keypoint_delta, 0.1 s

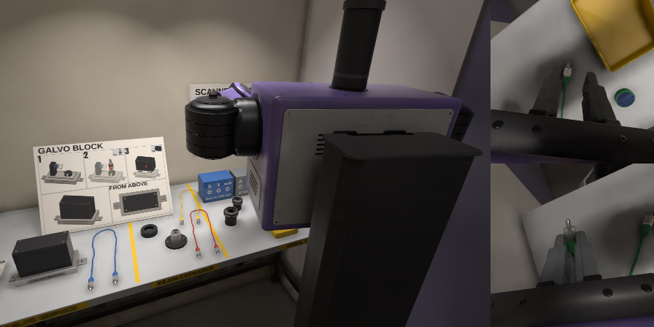R 352 540 985, 18 74 -65, -98 6 -21, 12. L 229 534 914, -2 99 -17, -95 3 32, 30. Base. Camera 627, 2 41 91, 100 -5 0

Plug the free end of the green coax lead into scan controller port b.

R500500500488501498512499503 L504512500506503519506504520 B500500500
